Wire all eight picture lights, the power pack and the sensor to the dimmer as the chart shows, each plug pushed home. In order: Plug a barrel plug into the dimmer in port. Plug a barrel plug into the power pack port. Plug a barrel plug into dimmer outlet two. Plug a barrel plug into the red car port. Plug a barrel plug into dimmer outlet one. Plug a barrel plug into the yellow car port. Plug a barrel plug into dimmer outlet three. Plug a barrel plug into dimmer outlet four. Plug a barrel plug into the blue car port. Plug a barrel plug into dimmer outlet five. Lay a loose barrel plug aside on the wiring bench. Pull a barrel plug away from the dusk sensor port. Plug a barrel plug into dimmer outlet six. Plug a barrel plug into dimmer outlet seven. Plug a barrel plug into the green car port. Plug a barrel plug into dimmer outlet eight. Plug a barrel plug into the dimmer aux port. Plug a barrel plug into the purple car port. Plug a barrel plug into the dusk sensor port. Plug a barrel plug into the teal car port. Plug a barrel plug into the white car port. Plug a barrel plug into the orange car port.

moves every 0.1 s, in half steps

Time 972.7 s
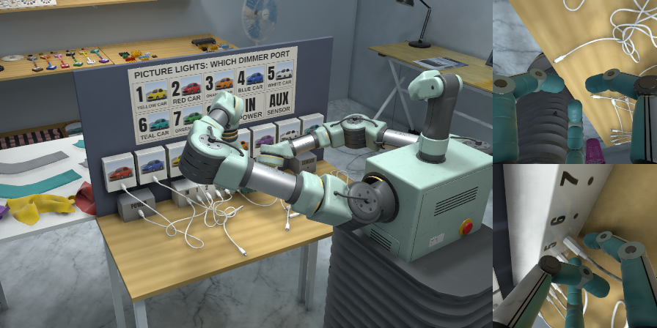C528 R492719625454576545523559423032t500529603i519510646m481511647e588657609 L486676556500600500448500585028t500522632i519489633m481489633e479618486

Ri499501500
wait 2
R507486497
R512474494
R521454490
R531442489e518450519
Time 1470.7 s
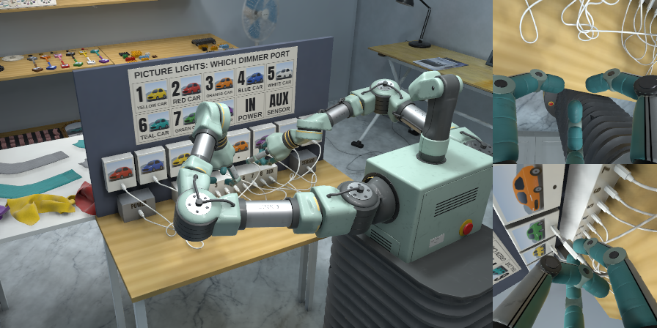C528 R506687619431563536514561422020t500528602i507502647m484507651e610634626 L482671553505594532514467593028t500522633i519489632m481489632e475644470

R495502521515516479500 L470496454470468503500
R493504523515514481500 L474496463475472502500
R492506525513514478500 L479498475479478501500
R491510529513514478500 L487496485487486501500
R488514532511514480500e450496460
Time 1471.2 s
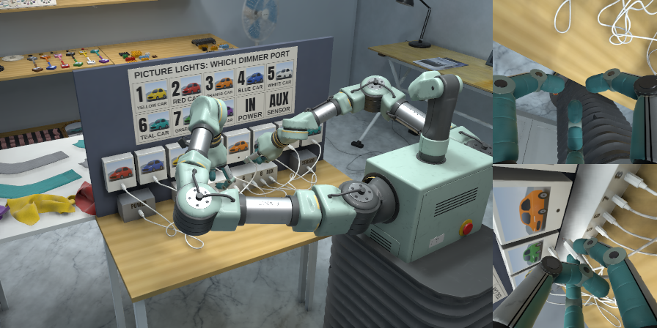C528 R504690625446568550517567427020t500528602i507502647m483507651e601628617 L476671546499598517497483598028t500522633i519489632m481489632e475641472

R485520538509512486500
R480524541506508491500
R483528537503504495500 L504498501
R487524530
R494514517
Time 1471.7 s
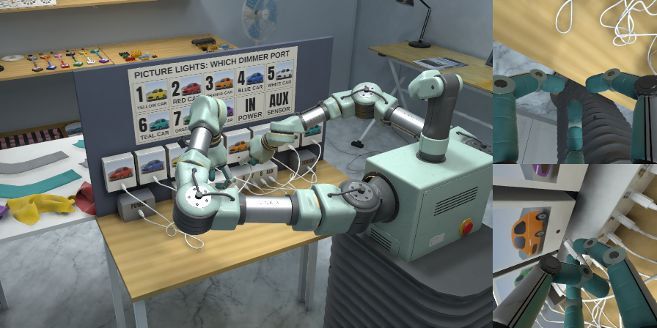C528 R500696633453570555517568429020t500528602i507502647m483507651e594632613 L476671546499599517497483599028t500522633i519489632m481489632e475641472

hold
hold
hold
hold
hold
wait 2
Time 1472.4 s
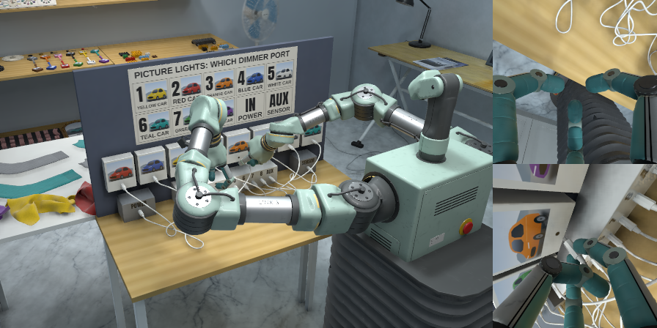C528 R499696634453569555517568429020t500528602i506502647m483507651e594634613 L476671546499599517497483598028t500522633i519489632m481489632e475641472

hold
hold
hold
hold
hold
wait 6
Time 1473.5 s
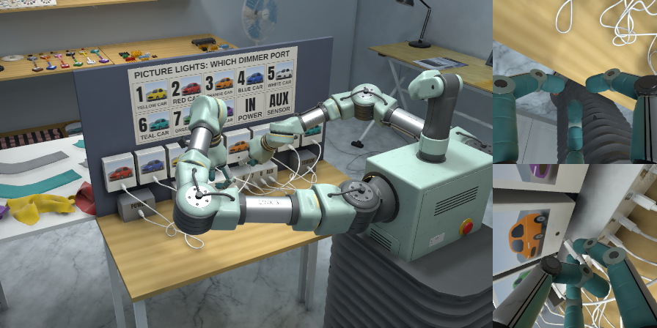C528 R499696634453569555517568429020t500528602i506502647m483507651e594634613 L476671546499599517497483598028t500522633i519489632m481489632e475641472

hold
hold
hold
hold
hold
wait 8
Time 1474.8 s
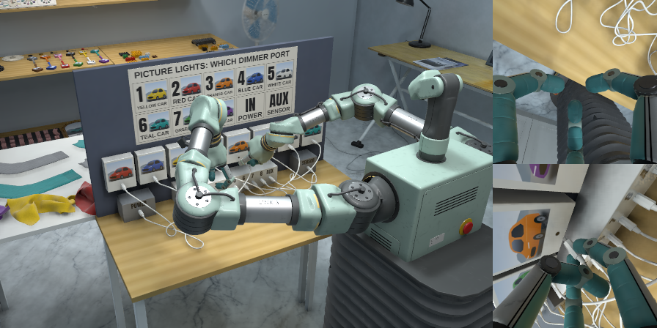C528 R499696634453569555517568429020t500528602i506502647m483507651e594634613 L476671546499599517497483598028t500522633i519489632m481489632e475641472

hold
hold
hold
hold
hold
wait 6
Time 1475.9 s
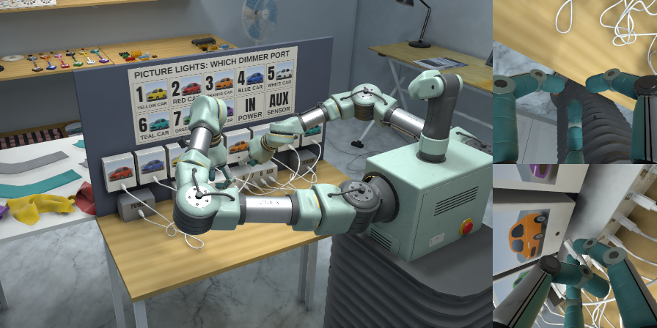C528 R499696634453569555517568429020t500528602i506502647m483507651e594634613 L476671546499599517497483598028t500522633i519489632m481489632e475641472

hold
hold
hold
hold
hold
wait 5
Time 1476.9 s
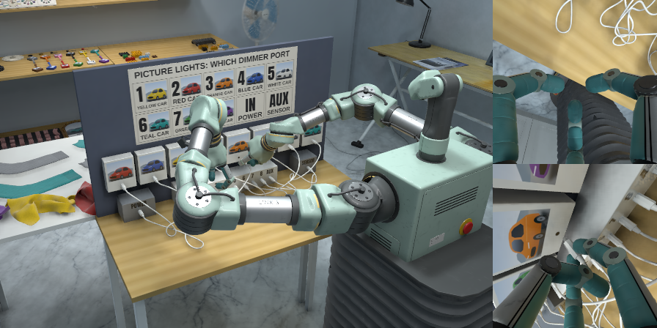C528 R499696634453569555517568429020t500528603i506502647m483507651e594634613 L476671546499599517497483598028t500522633i519489632m481489632e475641472

hold
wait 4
R500496502
R497496505502498500500
R494496507503498503500
R496496507
